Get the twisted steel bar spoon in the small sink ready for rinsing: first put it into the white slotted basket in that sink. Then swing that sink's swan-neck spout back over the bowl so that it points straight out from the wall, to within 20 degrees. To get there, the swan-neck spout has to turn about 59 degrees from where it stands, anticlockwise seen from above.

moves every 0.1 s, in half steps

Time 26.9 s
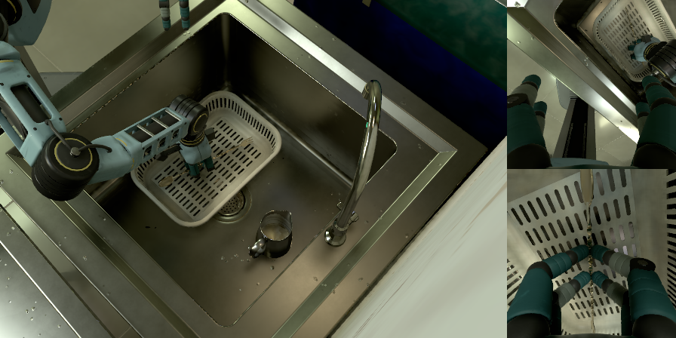C565 R475806393503600495451506587000t519490630i519507629m481507629r481491629e427714348 L470716443500600500503500400112t519566631i519434631m481434631r481566631e447673515

R499502502
R499506502
R499508502
R500510500
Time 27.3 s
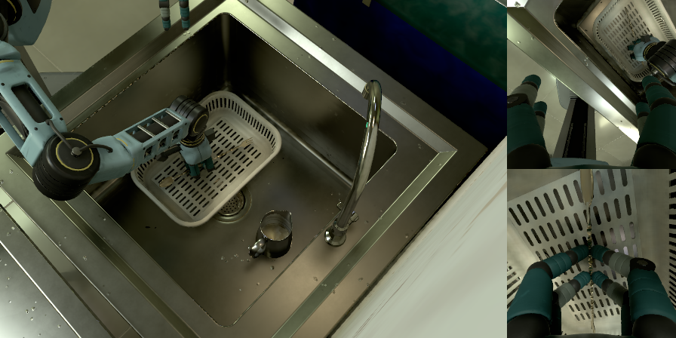C565 R475807393503600495451506587000t519490630i519507629m481507629r481491629e427714348 L470716443500600500503500400112t519566631i519434631m481434631r481566631e447673515

R500510500
R500510500
R500508500t500505498i500492496m500489494r500512494
R498508499
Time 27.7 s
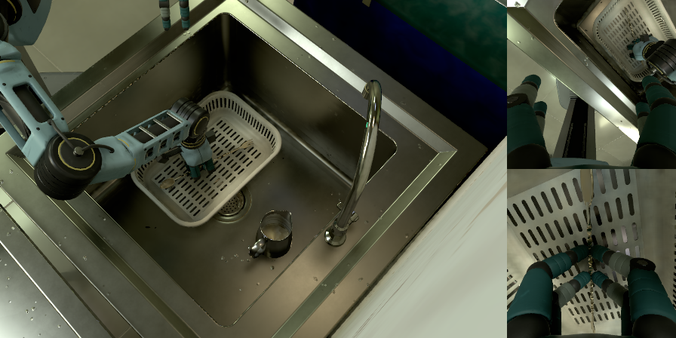C565 R475809393503600495451506587000t519490630i519507629m481507629r481491629e428715349 L470716443500600500503500400112t519566631i519434631m481434631r481566631e447673515

R498506499
R497506500
R499504502
R500504503
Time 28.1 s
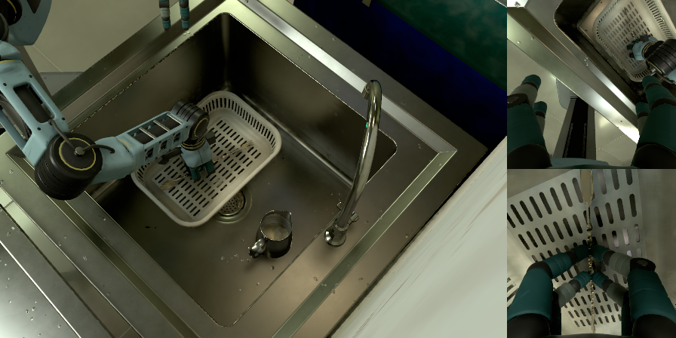C565 R475810393503600495451506587000t519490630i519507629m481507629r481491629e428715349 L470716443500600500503500400112t519566631i519434631m481434631r481566631e447673515

hold
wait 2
Rt500504498i500494497m500492496r500509496
Rt500501500i500498500m500497499r500503499
Rt500499500i500501500m500501500r500499500
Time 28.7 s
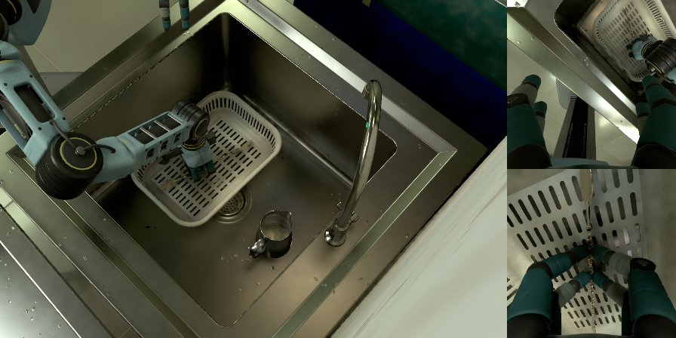C565 R475811393503600495451506587001t519490630i519507629m481508629r481491629e428716349 L470716443500600500503500400112t519566631i519434631m481434631r481566631e447673515

Rt500497500i500503500m500503500r500497500
Rt500495500i500505500m500505500r500495500
Rt500487501i500515501m500515501r500486501
Rt500489501m500513501r500488501
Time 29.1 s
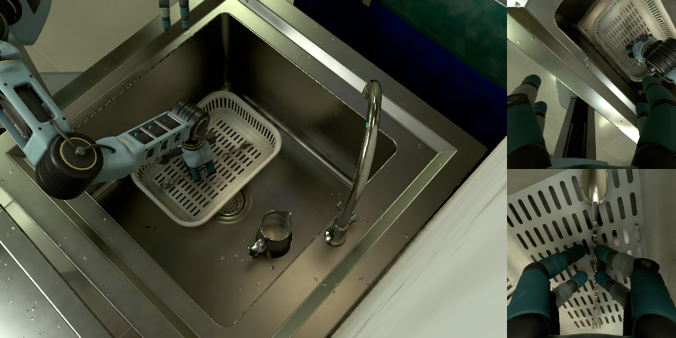C565 R475810393503600495451506587012t519484630i519512629m481513630r481486630e428716349 L470716443500600500503500400112t519566631i519434631m481434631r481566631e447673515

Ri500511501r500491501
Ri500505501r500496501
Rm500502501
Ri500502501
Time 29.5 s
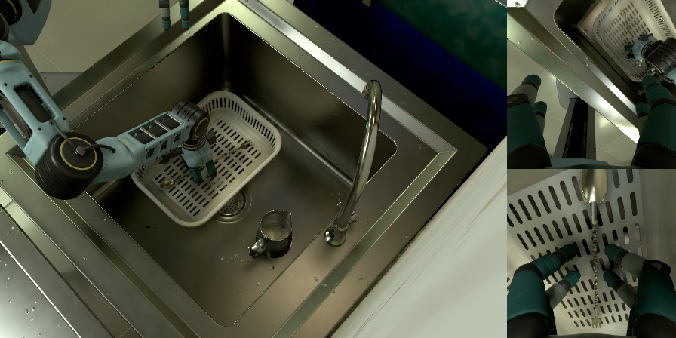C565 R475810393503600495451506587030t519476631i519523630m481523631r481477631e428716349 L470716443500600500503500400112t519566631i519434631m481434631r481566631e447673515

Rr500499500
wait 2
R497496500
R496494502
R497488503
R497484503
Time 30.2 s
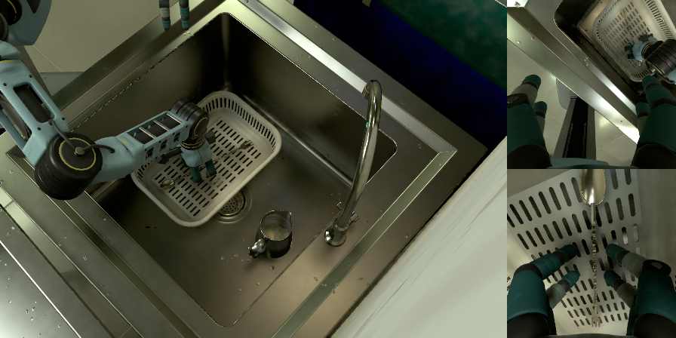C565 R475810393503600495451506587032t519476631i519524631m481524631r481476631e428715349 L470716443500600500503500400112t519566631i519434631m481434631r481566631e447673515

R499476502
R500470500
R500464500
R500458500
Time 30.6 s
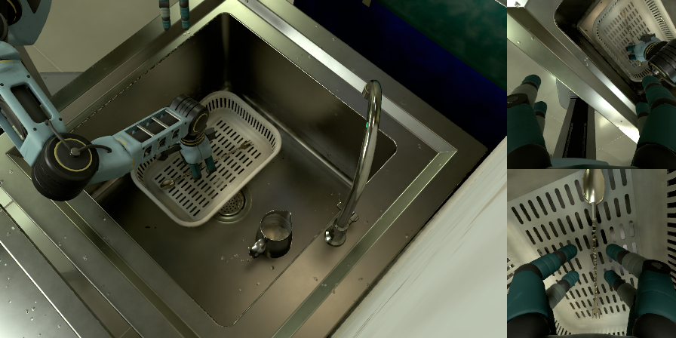C565 R475805393503600495451506587032t519476631i519524631m481524631r481476631e427714348 L470716443500600500503500400112t519566631i519434631m481434631r481566631e447673515

R500452500
R499444502
R499440502e496470489
R500436500e493474489
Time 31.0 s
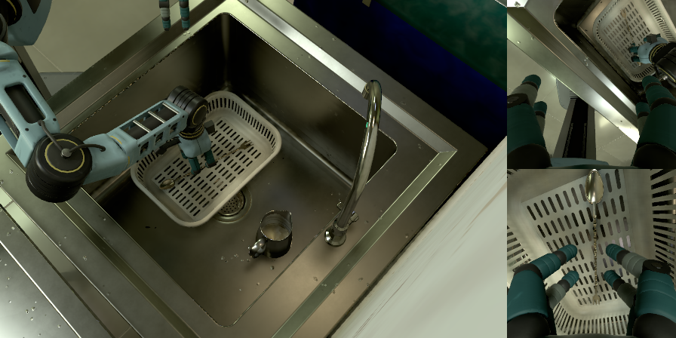C565 R475798393503600495451506587032t519476631i519524631m481524631r481476631e425711346 L470716443499600500503500400112t519566631i519434631m481434631r481566631e447673515

R501432496496498499500e493474489
R502430491496496499500e492478491
R504422488491492498500e492470488
R507418485491490498500t500497500i500502500m500503500r500498500e490474490
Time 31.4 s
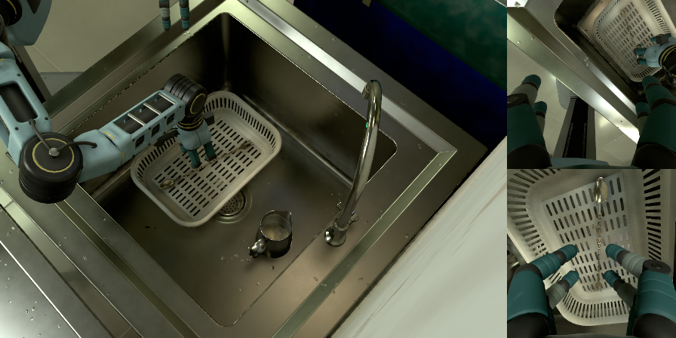C565 R476785391505600492449509585032t519476631i519524631m481524631r481476631e424706344 L470716443499600500503500400112t519566631i519434631m481434631r481566631e447673515

R509412479490488497500e489470488
R512410476485488496500t500495500i500504500m500505500r500496500
R516406471484484495500t500497500
R520404470481482495500t500496500i500505500m500505500r500495500
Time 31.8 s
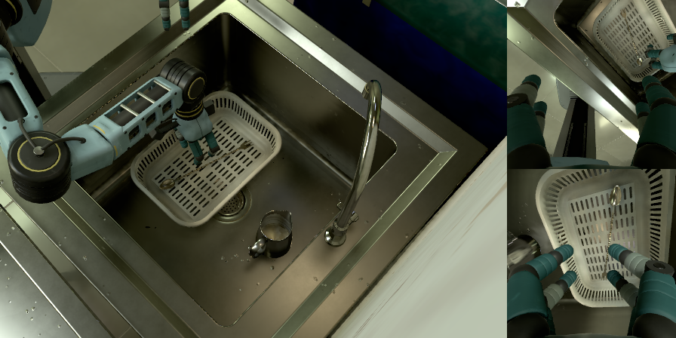C565 R478771387508599486443516581040t519472631i519528631m481528631r481472631e422702342 L470716443500600500503500400112t519566631i519434631m481434631r481566631e447673515

R524400468479480494500
R529398464475478493500t500495500i500505500m500505500r500495500
R533390463474474491500
R537384458472472490500t500495500i500505500m500505500r500495500
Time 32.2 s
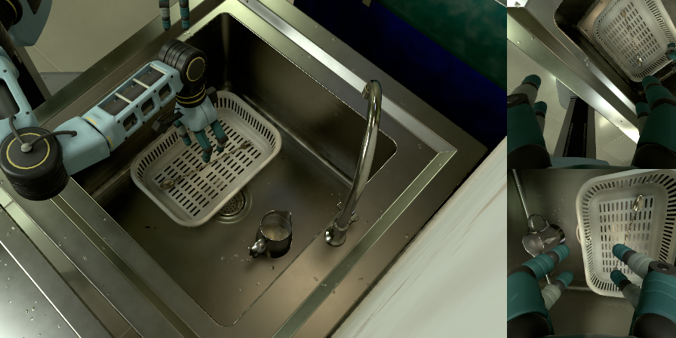C565 R483755381514596475434528570049t519467631i519532631m481533631r481468631e421697341 L470716443500600500503500400112t519566631i519434631m481434631r481566631e447673515

R543378457470470489500
R545378457468470489500
R549378460468468489500e509466508
R550380464465468489500e511464509
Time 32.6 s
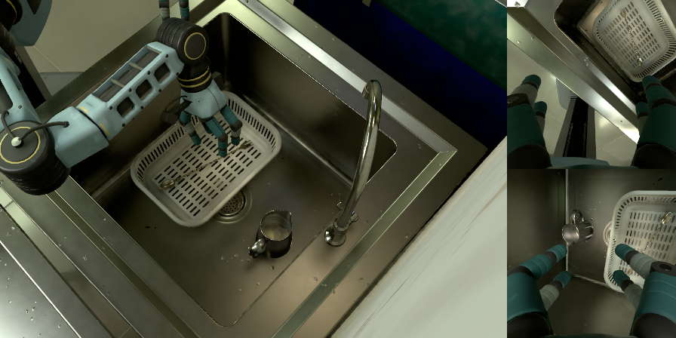C565 R489738375523591465427540555054t519464631i519535631m481535631r481465631e421693342 L470716443500600500503500400112t519566631i519434631m481434631r481566631e447673515

R555380467466466488500e514460514
R560382471465466487500
R567382472465466487500
R569384476465466487500
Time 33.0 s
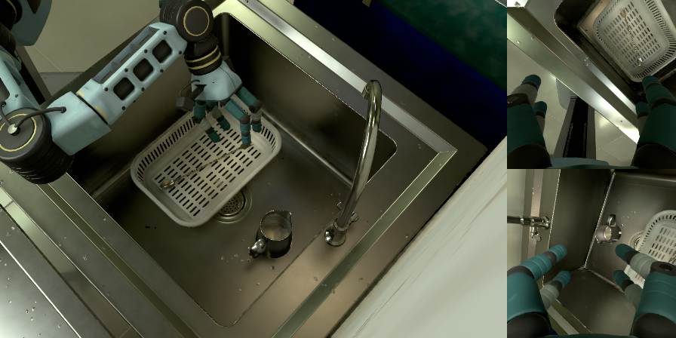C565 R500717369538580454421554529055t519464631i519535631m481536631r481465631e423687344 L470716443500600500503500400112t519566631i519434631m481434631r481566631e447673515

R570386480465466487500
R570388487466466488500
R569394492467468486500
R566400495469470488500
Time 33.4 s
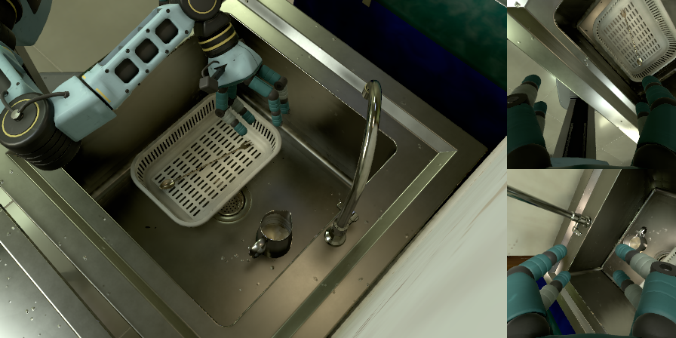C565 R512700366551569448421561504055t519464631i519535631m481536631r481465631e427682347 L470716443500600500503500400112t519566631i519434631m481434631r481566631e447673515

R565408499470470486500
R561416504472472487500
R559424507473474488500
R556430510478476489500
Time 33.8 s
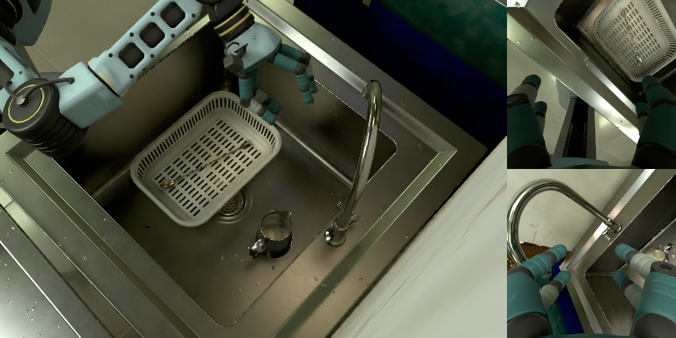C565 R522686366562558447425564484055t519464631i519535631m481536631r481465631e430678351 L470716443500600500503500400112t519566631i519434631m481434631r481566631e447673515

R554436513479478491500
R549444516481480492500
R544452518484482492500
R543460517485484493500
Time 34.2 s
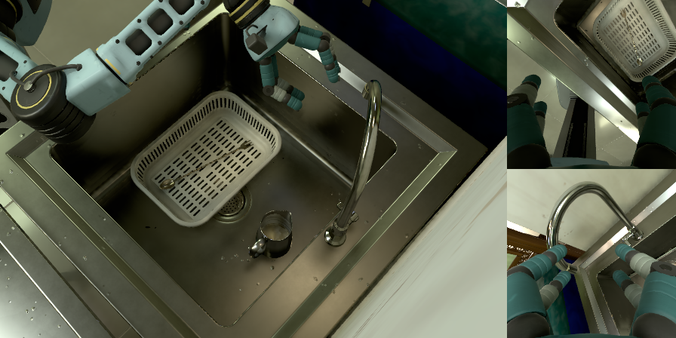C565 R530678368569551449430564470055t519464631i519535631m481536631r481465631e433675355 L470716443500600500503500400112t519566631i519434631m481434631r481566631e447673515

R541468516488486493500
R538474513489490494500
R535480511491492495500e514488521
R532484511493494496500
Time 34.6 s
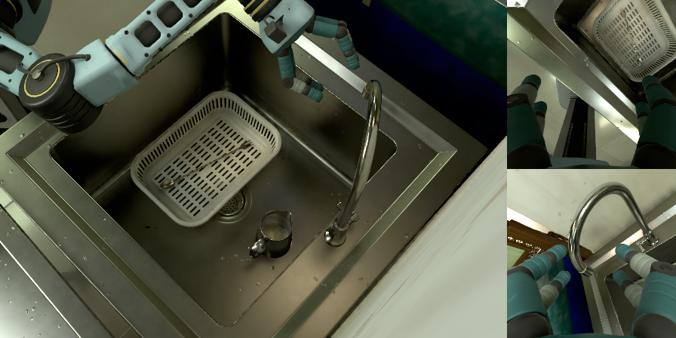C565 R537674369573547450433564462055t519464631i519535631m481536631r481465631e435674359 L470716443500600500503500400112t519566631i519434631m481434631r481566631e447673515

R528488510495494496500
R525492507
R522496508497496497500
R519498508
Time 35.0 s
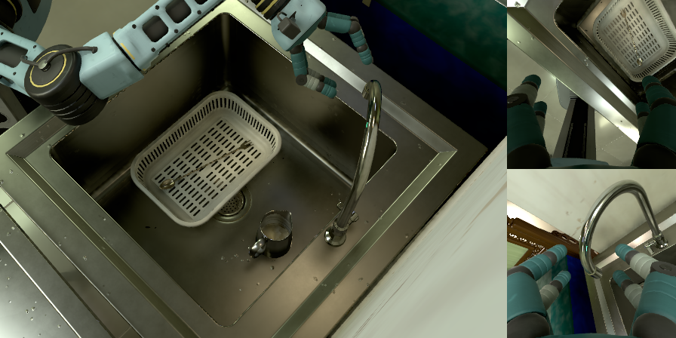C565 R541673370574545451435564460055t519464631i519535631m481536631r481465631e437673362 L470716443500600500503500400112t519566631i519434631m481434631r481566631e447673515

R515498507
R511500506
R508500506
hold
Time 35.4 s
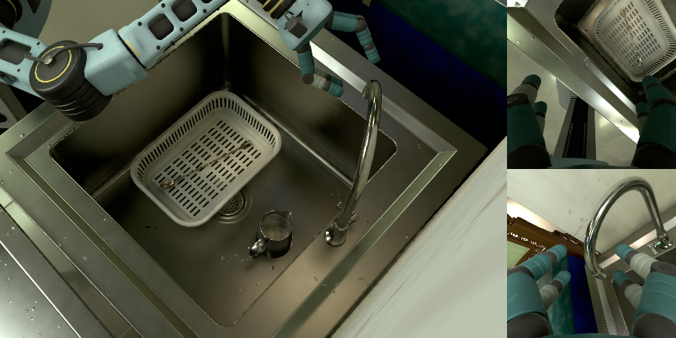C565 R544673371575545451435564459055t519464631i519535631m481536631r481465631e439673363 L470716443500600500503500400112t519566631i519434631m481434631r481566631e447673515

R502498504
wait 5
R497498503
hold
hold
R499500502
R501502498
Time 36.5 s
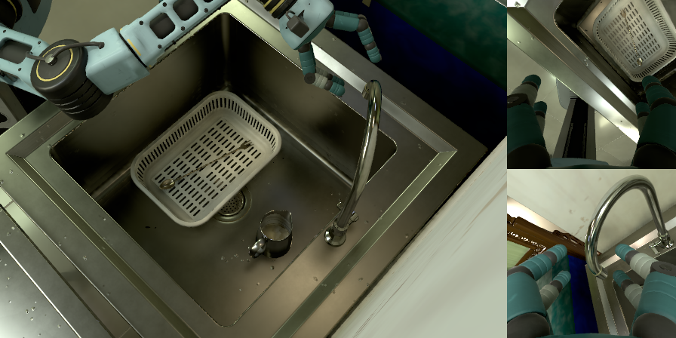C565 R544673371575544451435564459055t519464631i519535631m481536631r481465631e439673364 L470716443500600500503500400112t519566631i519434631m481434631r481566631e447673515

R507504495
R512506492t500501500i500499500m500499500r500501500
R518510491t500505500i500492499m500492499r500508499
R522514489t500504500i500496500m500496500r500504500
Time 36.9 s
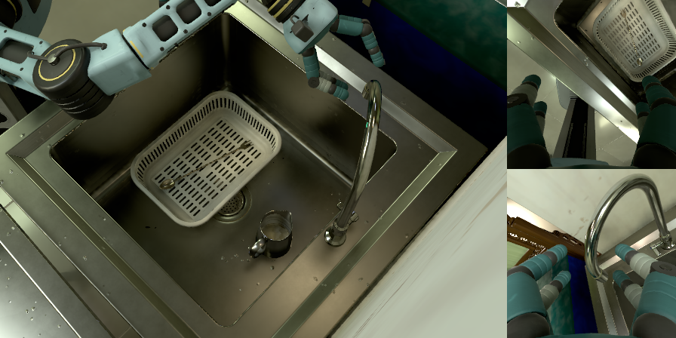C565 R546674370575545451435564459052t519465631i519534631m481534631r481466631e440673365 L470716443500600500503500400112t519566631i519434631m481434631r481566631e447673515

R523514488t500505500i500492499m500492499r500508499
R523512485i500499500m500498500r500501500
R521510484t500505500i500492499m500492499r500507500
R520508485498498499500t500503500i500499500m500499500r500501500
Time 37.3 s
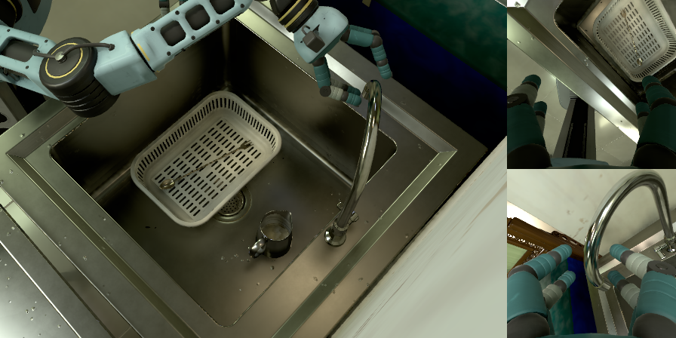C565 R550676367575545451435564459041t519471631i519528631m481528631r481472630e441674366 L470716443500600500503500400112t519566631i519434631m481434631r481566631e447673515

R514506489t500505499i500492499m500492499r500507499
R511502493t500501500i500502500m500501500r500499500
Ri500502501r500498501
Rt500498501r500497501
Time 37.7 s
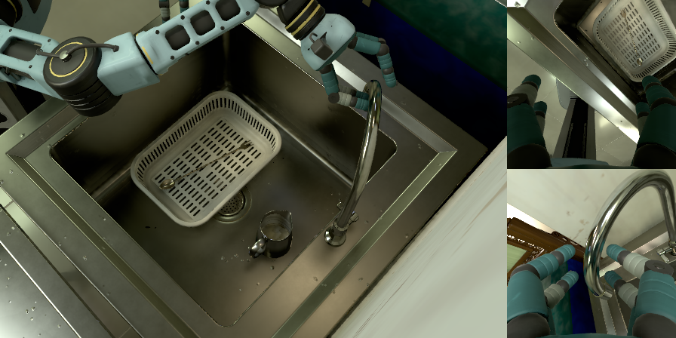C565 R552677366575544451435564458036t519474631i519526630m481525630r481474630e442675367 L470716443500600500503500400112t519566631i519434631m481434631r481566631e447673515

hold
Rt500505500i500494500m500495500r500506500
Rt500512500i500488500m500489501r500512500
Rt500512500i500488500r500512500
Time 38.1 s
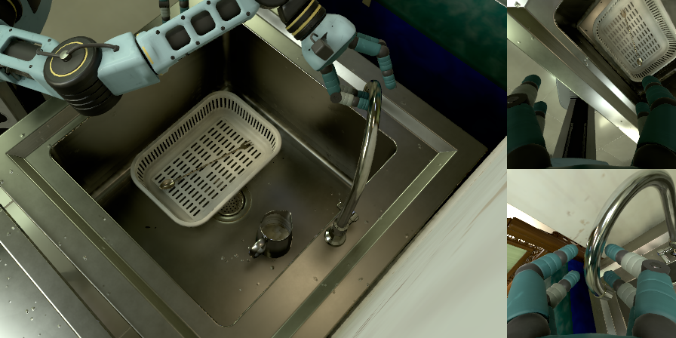C565 R553677366575544451436564458025t519480631i519521631m481521631r481479631e442675367 L470716443500600500503500400112t519566631i519434631m481434631r481566631e447673515

Rt500506500i500495500m500495500r500505500
Rt500503499i500493498m500494498r500506498
Rt500507496i500485493m500487494r500512494
Rt500512494i500477489m500479490r500520490
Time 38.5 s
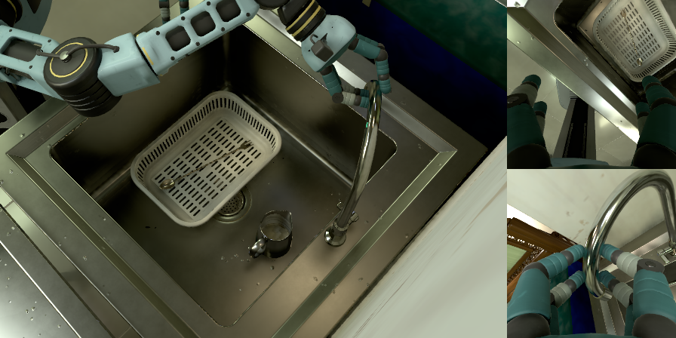C565 R553678365575544451435564458014t519486629i519517631m481516630r481486630e442675367 L470716443499600500503500400112t519566631i519434631m481434631r481566631e447673515

Rt500511495r500519491
Rt500509496
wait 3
R495496506500498500500
R492496506500496500500
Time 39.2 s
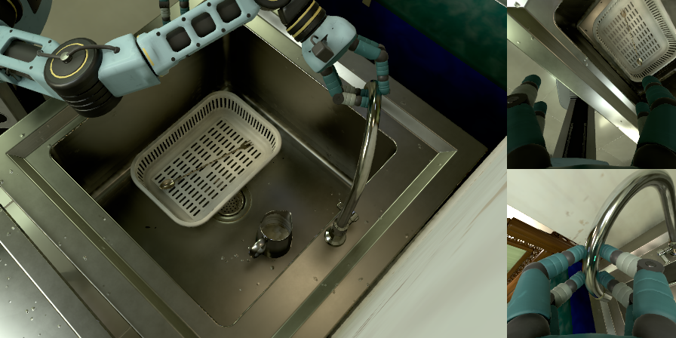C565 R553678365575544451435564458012t519487629i519516630m481515630r481487629e442675367 L470716443500600500503500400112t519566631i519434631m481434631r481566631e447673515

R488494508500494500500
R485494509500492500500
R484494507498488499500
R481494508498488499500
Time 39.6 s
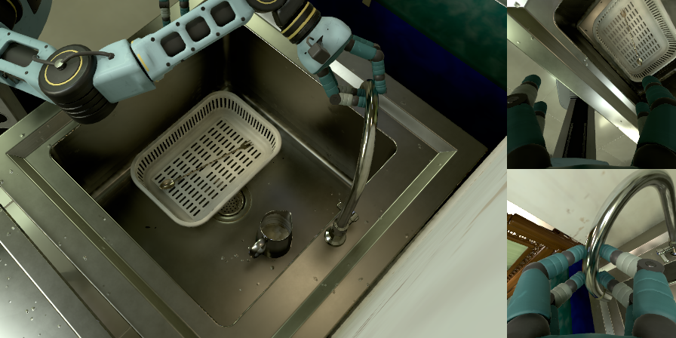C565 R551678365577544455437564456012t519487629i519516630m481515630r481487629e441676364 L470716443499600500503500400112t519566631i519434631m481434631r481566631e447673515

R479494506498486499500
R479494506500486500500
R479494506500486500500
R479496506500486500500
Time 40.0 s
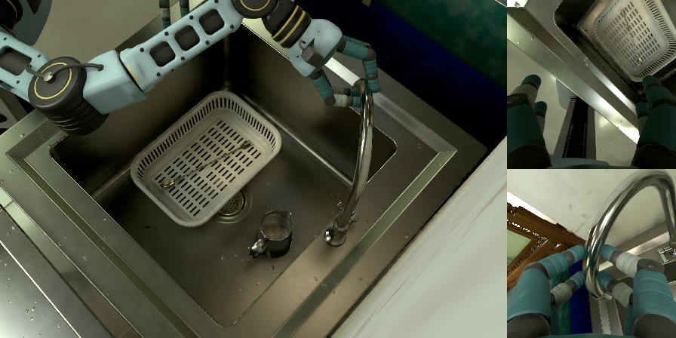C565 R549678366580544460441564451012t519487629i519516630m481515630r481487629e438676360 L470716443499600500503500400112t519566631i519434631m481434631r481566631e447673515

R479496506500488500500
R481496505500488500500
R481496505500488500500
R481496505500486500500
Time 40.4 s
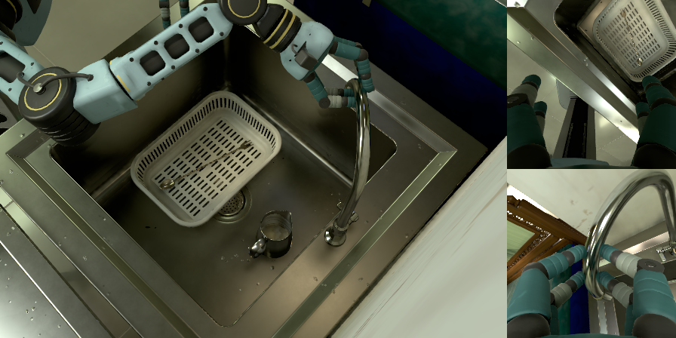C565 R546678366583544466444564448012t519487629i519516630m481515630r481487629e435677356 L470716443499600500503500400112t519566631i519434631m481434631r481566631e447673515

R479496504498486499500
R480496502498486499500
R480496502498486499500
R480496502500488500500
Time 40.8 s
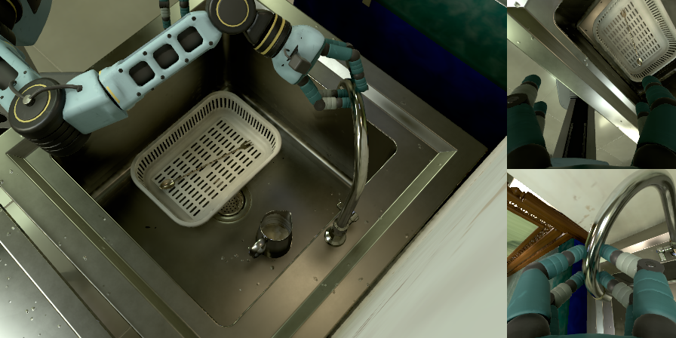C565 R544678366585544471448564444012t519487629i519516630m481515630r481487629e431679352 L470716443499600500503500400112t519566631i519434631m481434631r481566631e447673515

R480496502500488500500
R480496502500488500500
R480496502500486500500
R480496502499486502500
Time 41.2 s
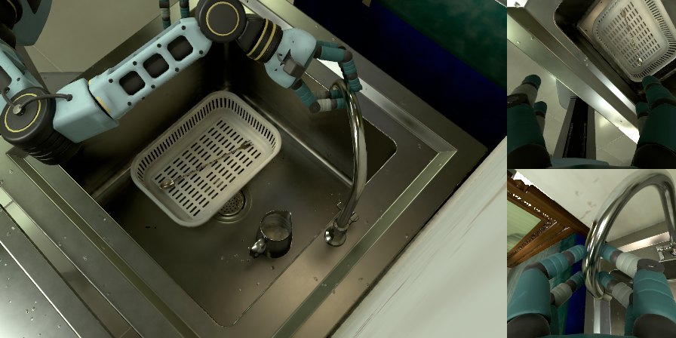C565 R541678365587544478452564440012t519487629i519516630m481515629r481487629e428680349 L470716443499600500503500400112t519566631i519434631m481434631r481566631e447673515

R479496501499486502500
R479496501498486499500
R479496501498488499500
R479496501500488500500
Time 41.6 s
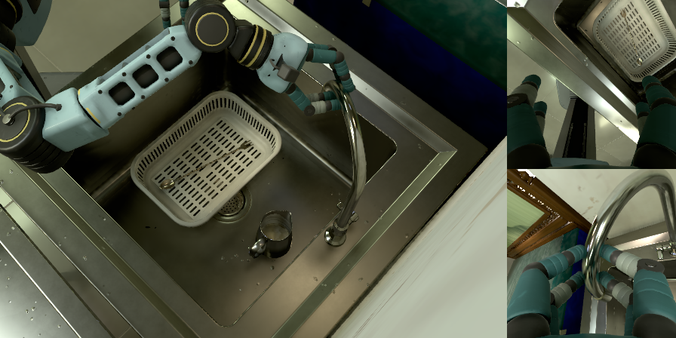C565 R538678365588544484457564437012t519487629i519516630m481515629r481487629e425681346 L470716443499600500503500400112t519566631i519434631m481434631r481566631e447673515

R479496501500488500500
R482496500500486500500
R480496499500486500500
R480496499500486500500
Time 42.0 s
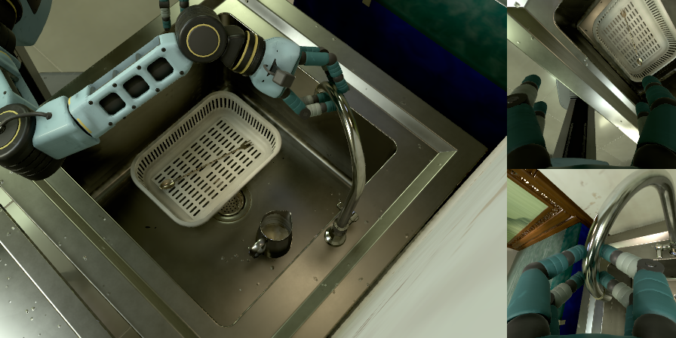C565 R536678365589544490460564434012t519487629i519516630m481515629r481487629e422683344 L470716443499600500503500400112t519566631i519434631m481434631r481566631e447673515

R480496499500488500500
R480496499498488499500
R481496498498488499500
R481496498498488499500
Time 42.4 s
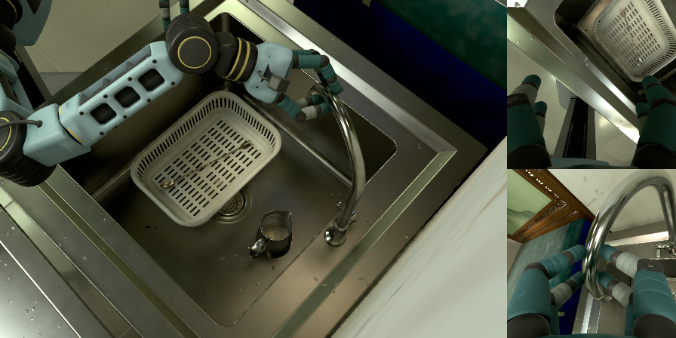C565 R534678364590544496466564431012t519487629i519516630m481515629r481487629e419684341 L470716443499600500503500400112t519566631i519434631m481434631r481566631e447673515

R481496498500488500500
R481496498500488500500
R481496498500486500500
R481496498500486500500
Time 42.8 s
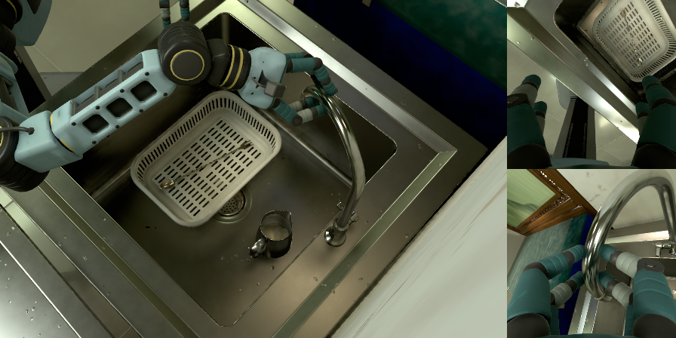C565 R532678363590544502470564430012t519487629i519516630m481515629r481487629e416685340 L470716443499600500503500400112t519566631i519434631m481434631r481566631e447673515

R481496495500486500500
R481494495500488500500
R481494495498488499500
R481494495498488499500
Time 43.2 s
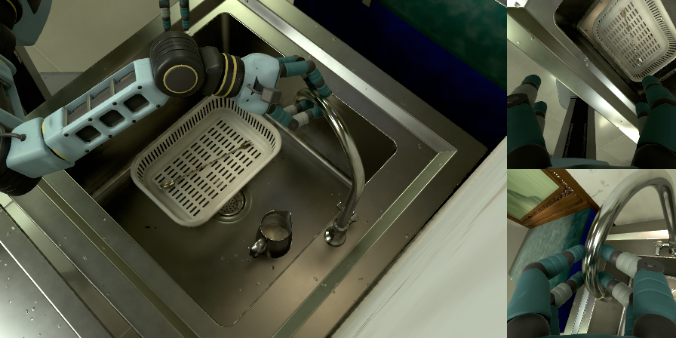C565 R529678362589544509475564427012t519487629i519516630m481515629r481487629e413686338 L470716443499600500503500400112t519566631i519434631m481434631r481566631e447673515

R481494495498486499500
R481494495500486500500t500507497r500518491
R481494495500486500500
R482494493500488500500
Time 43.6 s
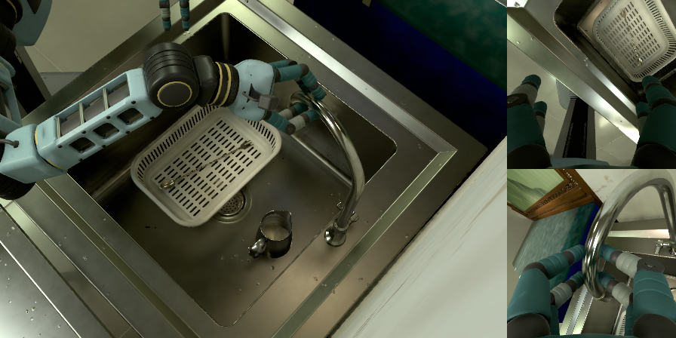C565 R527678361589544515480564426012t519487629i519516630m481515629r481487629e411687337 L470716443499600500503500400112t519566631i519434631m481434631r481566631e447673515

R482494493498488499500
R485496493498488499500
R485496493500488500500
R484496492500488500500
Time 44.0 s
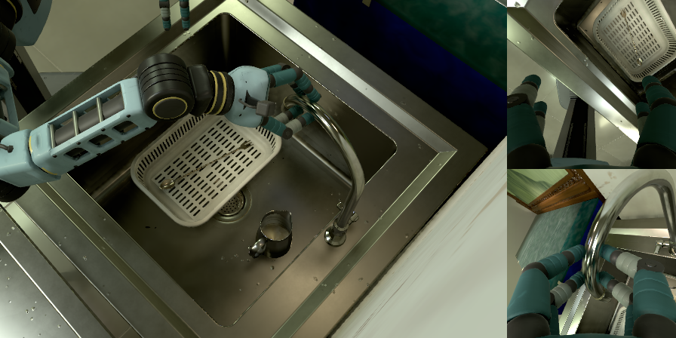C565 R525678359587544521486564425012t519487629i519516630m481515629r481487629e409688337 L470716443499600500503500400112t519566631i519434631m481434631r481566631e447673515

R484496492500486500500
R484496492498486499500
R484496492498486499500
R484496492500488500500
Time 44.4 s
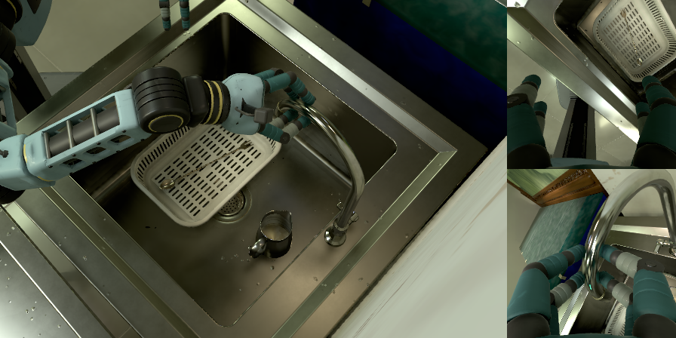C565 R523678358586544527491564424012t519487629i519516630m481515629r481487629e408689336 L470716443499600500503500400112t519566631i519434631m481434631r481566631e447673515

R484494492500488500500
R486494491500488500500
R486494491498486499500
R486492491498486499500
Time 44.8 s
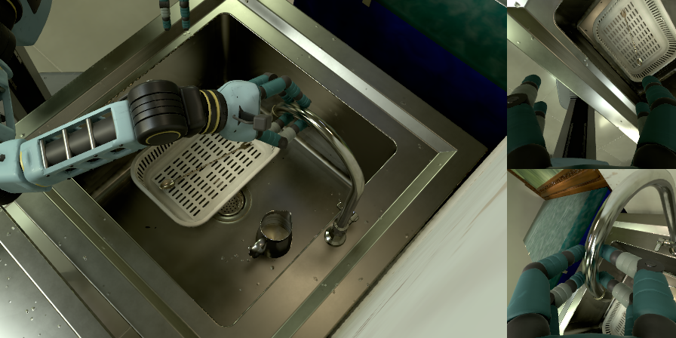C565 R521678356583544533496564424012t519487629i519516630m481515629r481487629e407689336 L470716443499600500503500400112t519566631i519434631m481434631r481566631e447673515

R485494490498488499500
R486496491498490499500
R488496496500492500500
R490496497500494500500
